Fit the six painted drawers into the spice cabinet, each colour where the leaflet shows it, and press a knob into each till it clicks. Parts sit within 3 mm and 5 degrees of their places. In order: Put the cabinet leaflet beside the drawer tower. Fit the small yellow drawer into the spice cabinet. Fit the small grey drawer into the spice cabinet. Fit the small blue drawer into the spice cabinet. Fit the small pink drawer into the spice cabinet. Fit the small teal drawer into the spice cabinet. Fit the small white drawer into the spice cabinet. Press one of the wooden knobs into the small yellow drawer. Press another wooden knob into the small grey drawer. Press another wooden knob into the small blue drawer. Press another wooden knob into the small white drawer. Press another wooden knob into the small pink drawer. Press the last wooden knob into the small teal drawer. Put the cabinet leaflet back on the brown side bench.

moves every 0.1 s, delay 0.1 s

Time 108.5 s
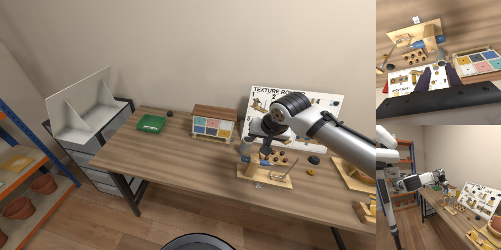C540 R567603348510591541403500525038e590555239

hold
R504505503499502501494
R509510507498506502500
R518519515497513504500
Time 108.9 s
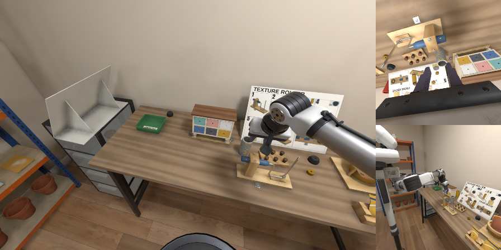C540 R567603349510591540403500526038e590555240

R526526522495521505504
R532530526493528506500e501504539
R533529526493532506500e498503543
R534530526493534505500e497506544
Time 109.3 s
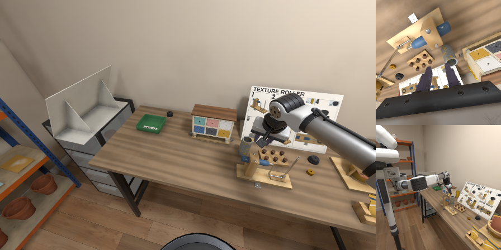C540 R577613357513594530414496551032e591557251

R532532524493534504500e495511545
R529535522494531503500e495514541
R524536518496526501500e494517535
R516531511498518499500e496515523
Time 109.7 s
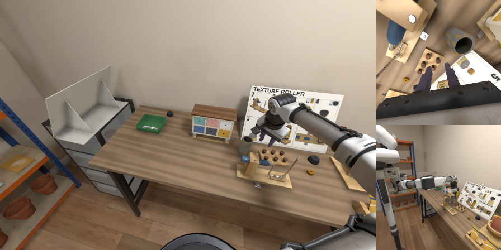C540 R591628368517598512451498587032e588563272

R508525505499510499500e498513512
R504515501e500507505
R503510500500501500500
R501504500
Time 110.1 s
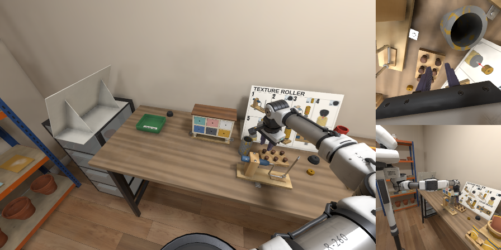C540 R595637370519598508462500593032e588567276

hold
hold
R500500500
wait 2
R500502500
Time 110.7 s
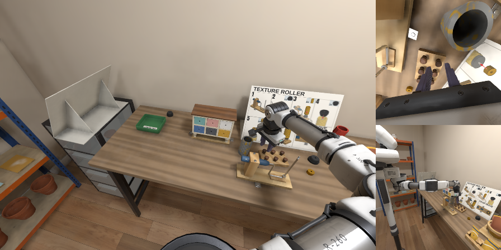C540 R595638370519598508462500593032e588567276

R500505500
R501510501
R502513501
R503515501
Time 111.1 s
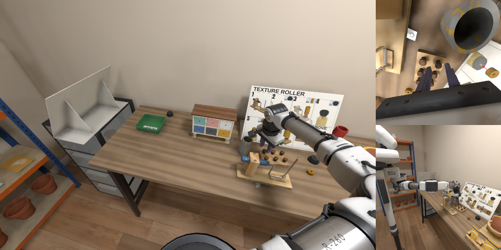C540 R595641370519598508462500593032e588569276

R503514501
R503512501
R502507501
R501503501
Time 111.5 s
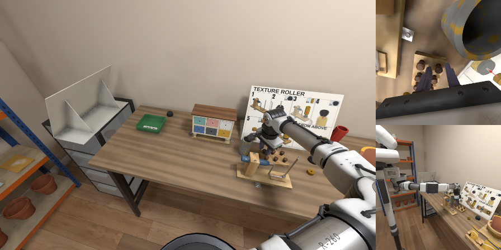C540 R596646370519598508463500593032e588572277

hold
hold
R500500500500500500468
hold
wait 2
